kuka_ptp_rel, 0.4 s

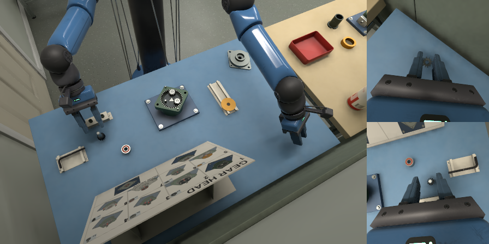R joints 14 -8 111 16 -71 153, 502 -263 95, 57 12 -82, 20 -98 0, 40. L joints 12 26 59 -21 -53 -144, 679 411 55, 46 39 -80, 65 -76 0, 25. Torso joints 804. Base. Camera 831 -63 763, -38 12 -92, 23 97 3

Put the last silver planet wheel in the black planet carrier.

R: PTP_REL {A1 -0.18, A2 0.14, A3 -0.19, A4 -0.15, A5 0.04, A6 0.17}
L: PTP_REL {A1 -5.89, A2 -10.55, A3 24.15, A4 3.58, A5 -12.52, A6 -6.79}
L: GRIP(0.0)
